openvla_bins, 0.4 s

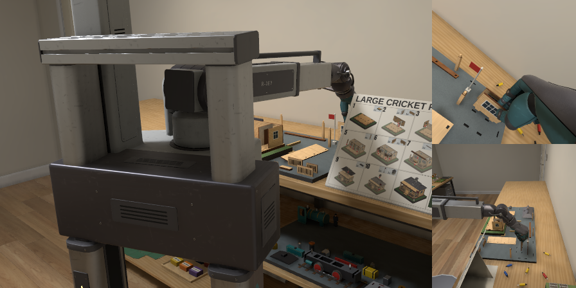R 485 -72 1769, 5 96 27, 75 -22 63, 0, tips 15 39 122, 23 55 121, 6 54 123, -8 28 66, -17 31 57. Base. Camera 550, -5 -96 -27

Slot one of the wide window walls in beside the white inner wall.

81 91 116 128 128 128 0 128 127 128 128 128 128 128 129 129 128 129 127 128 128 128 128 128 128
